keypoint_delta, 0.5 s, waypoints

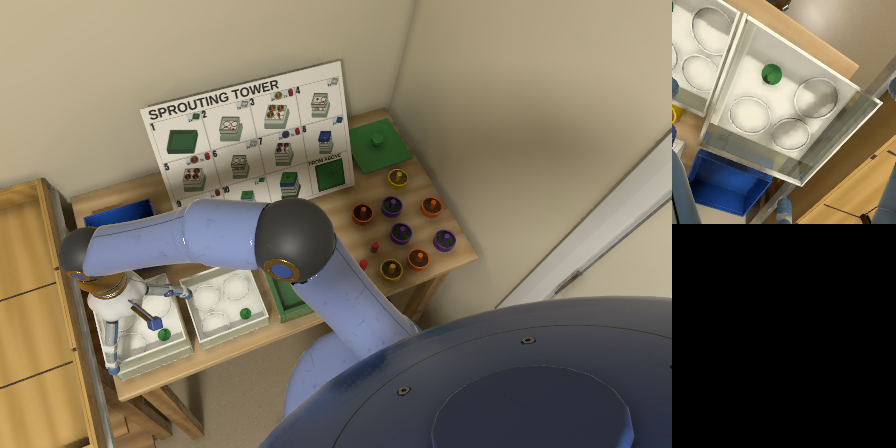R -289 928 323, 0 100 0, -92 0 -40, 142, tips 0 -100 135, 86 50 135, -85 49 135. Base. Camera 1047, 7 86 50, 100 -9 0

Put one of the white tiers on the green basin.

R497529497500501501501500499t500501500i500500500m499501499 B500500500
